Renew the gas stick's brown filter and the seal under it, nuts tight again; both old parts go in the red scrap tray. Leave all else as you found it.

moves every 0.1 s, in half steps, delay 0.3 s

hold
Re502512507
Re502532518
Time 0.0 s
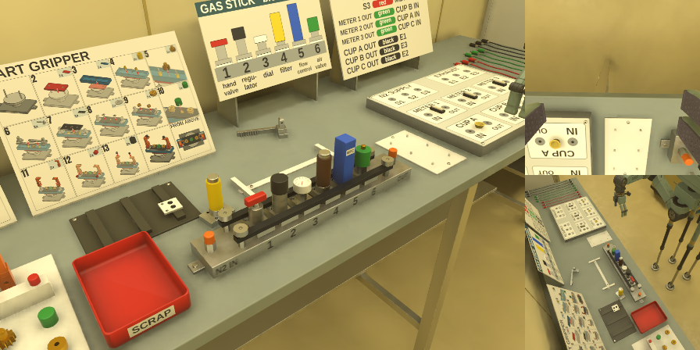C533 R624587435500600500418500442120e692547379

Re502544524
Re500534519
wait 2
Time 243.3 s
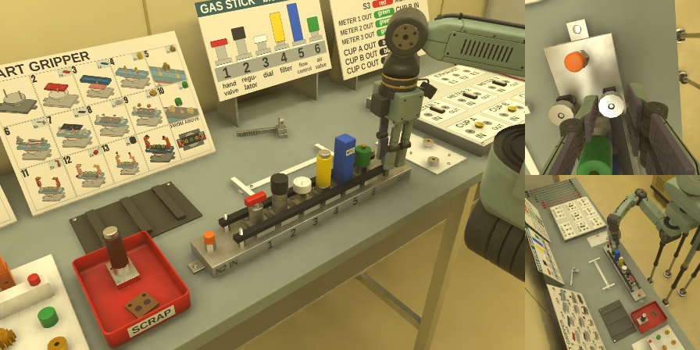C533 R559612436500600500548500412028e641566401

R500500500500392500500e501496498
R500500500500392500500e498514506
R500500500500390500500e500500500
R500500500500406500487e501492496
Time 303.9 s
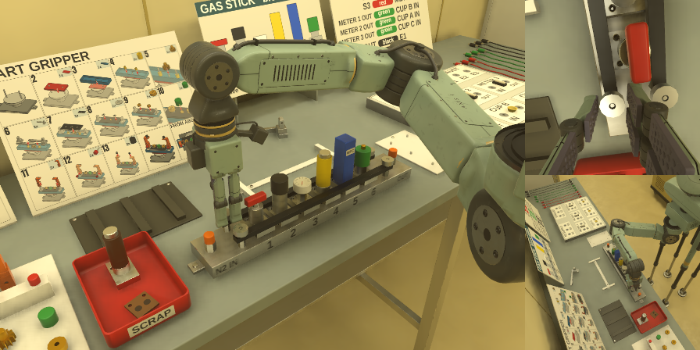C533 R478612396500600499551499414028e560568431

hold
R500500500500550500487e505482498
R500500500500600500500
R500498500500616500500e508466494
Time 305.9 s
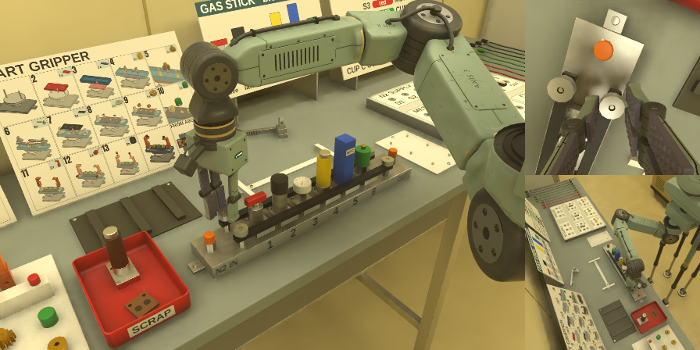C533 R478612396500600500413500550028e563551427

R500500500501382498500
R500502500502384501500e492530506
R500502500500382500500
R500500500500382500500e492532506
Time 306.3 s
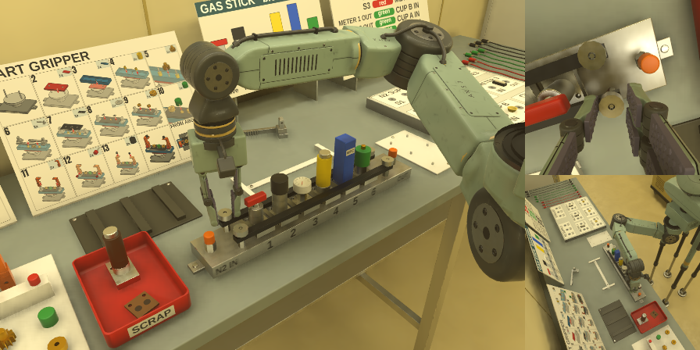C533 R478612397500600500407500464028e562559430

R501500498500384500500e492524504
R500500500500384500500e501492498
R500500500500400500487e503484497
R500500500502480501500
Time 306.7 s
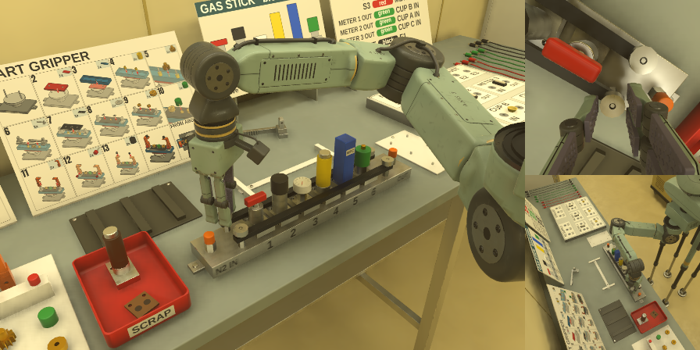C533 R478612396499600500471500404028e560567431

R500500500500572500500
R500500500500610500500e506468494
R500500500500616500500
R498500499500618500500e505464491
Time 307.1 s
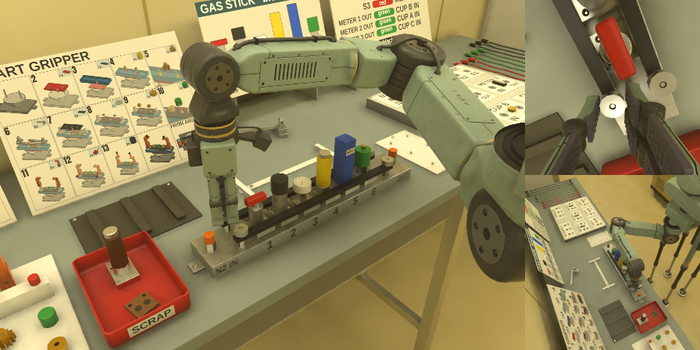C533 R478612396499600500507500400024e561565431

R498500499500620500500
R498498499500616500490e506464489
R498498499500618500500
R497498501502618501500e501492498
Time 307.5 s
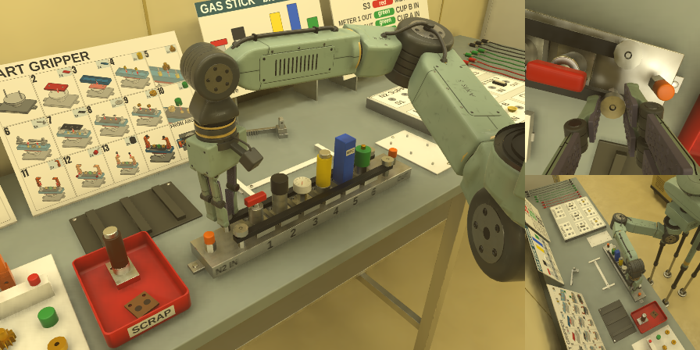C533 R478612396500600500427500431022e562558429

R497498501502620501500
R497498501500618500500e501490496
R497498501500600500510e500500500
R497498501500518500506
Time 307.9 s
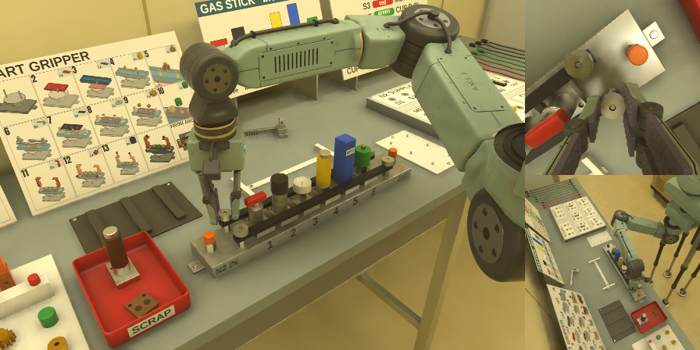C533 R478612396501600500401501514022e563553428

R500500500500430500500
R500500500499388502500
R500500500500384500500e495532509
R500500500502384501500
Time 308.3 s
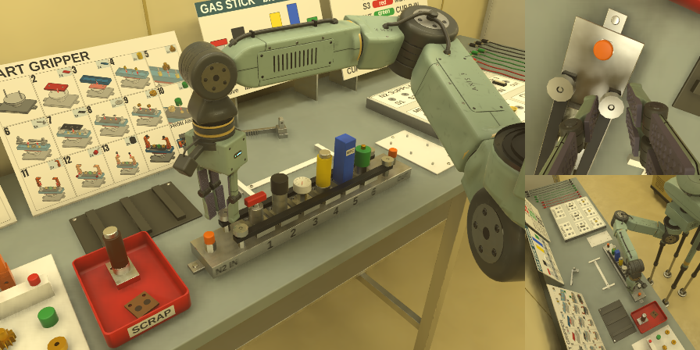C533 R478612397501600500413501549028e562553428

R500502500502384501500
R500502500500382500500e494532506
R500500500501384498500
R500498500500382500500e496508501
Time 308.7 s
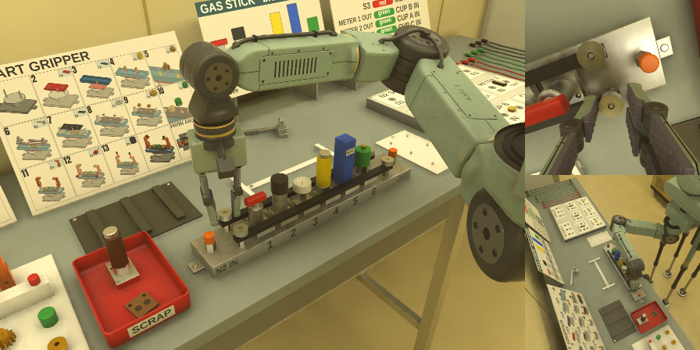C533 R478612396500600500407500463028e561562430

R500500500500384500500e503492499
R500500500500384500500e500500500
R500500500500400500487
R500502500500484500500
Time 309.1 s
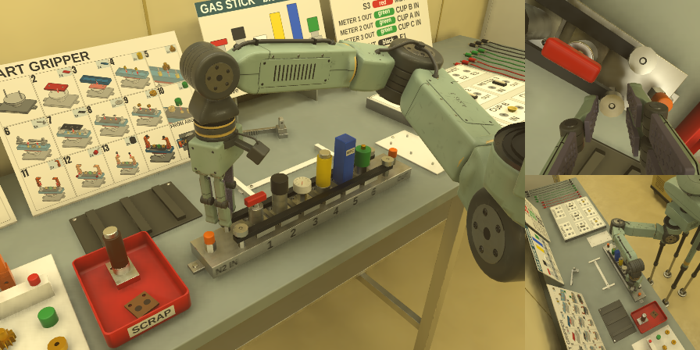C533 R478612397499600500471500404028e560567431

R500502500500570500500e503482497
R500500500500610500500
R500500500500618500500e506466494
R500498500500616500500
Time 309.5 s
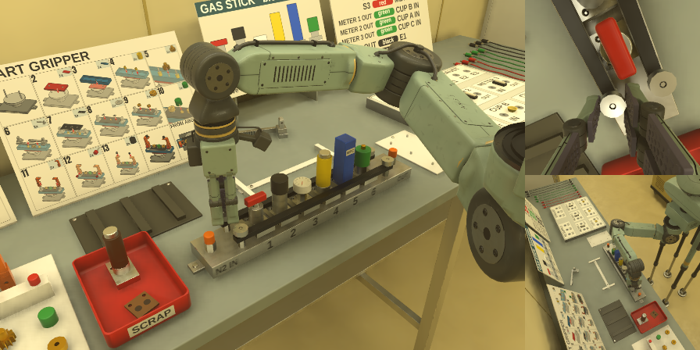C533 R478612396500600500507500400023e560568431

R500498500500618500500e505464491
R500498500500618500490
R501498498500620500500e504460489
R499498497500616500500
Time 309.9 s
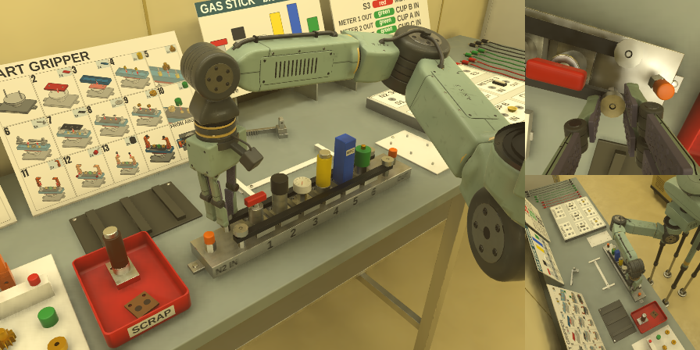C533 R478612397500600500428500431022e562562430

R499498497500616500500e499486496
R498498499500618500500
R498498499500610500500
R498498499500568500500
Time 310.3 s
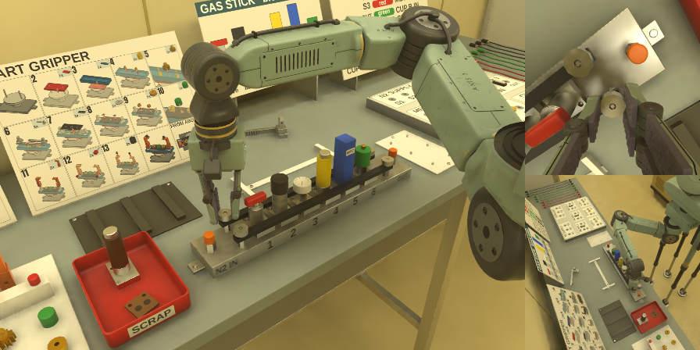C533 R478612397500600500401500514022e563554428

R496498499500522500500
hold
hold
R500500500500500500500
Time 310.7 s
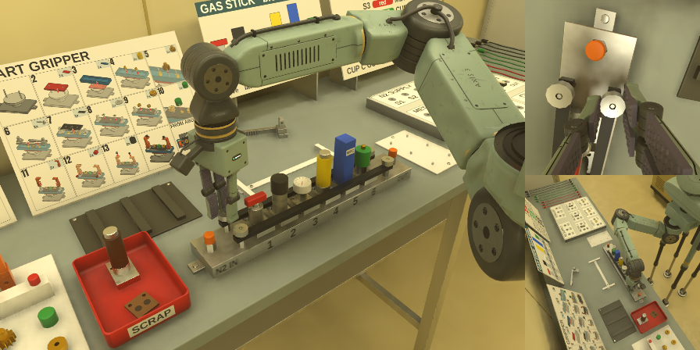C533 R479612397500600500429500570022e563551427

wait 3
R498500499500452500510
R496498499500406500506e494532511
R496498499498390499500
R500500500498390499500e494536511
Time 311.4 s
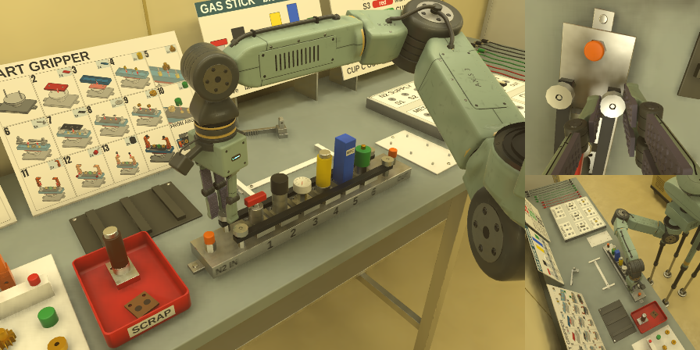C533 R479612397500600501429500571022e563551427

R500502500500390500500
R500500500500390500500e495528507
R500500500500392500500
R500500500500390500500e494526504
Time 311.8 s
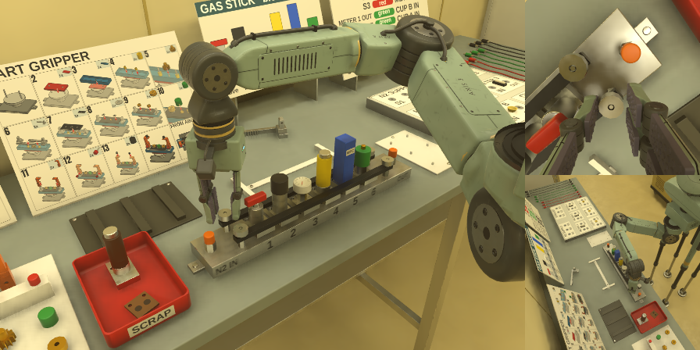C533 R478612396500600500400500502028e562558429

R500500500500392500500
R500500500500392500500e494526504
R500500500500392500500e498496499
R500502500502390501500e503490499
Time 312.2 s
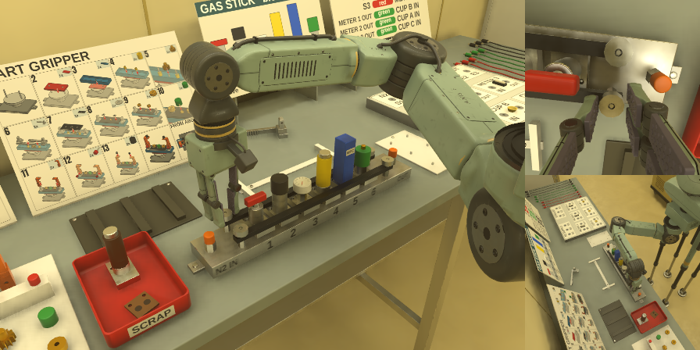C533 R478612396500600500432500427028e561565431

R500500500502392501500
R500500500500404500487e500502500
R500500500500482500500
R500498500500568500500e506472496
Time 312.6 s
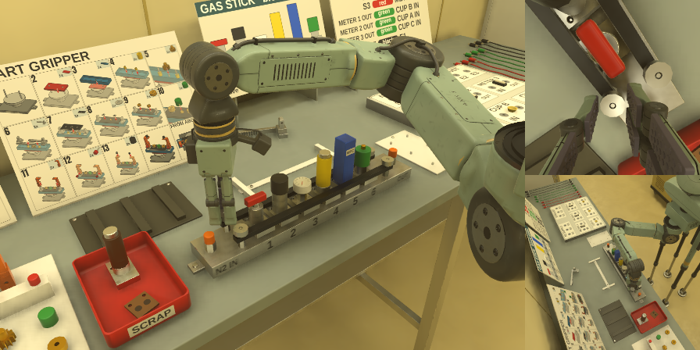C533 R478612396500600500508500400028e560566431

R500500500500604500500
R500500500500610500500e506468494
R500500500500610500500
R498500499500610500490e505466491
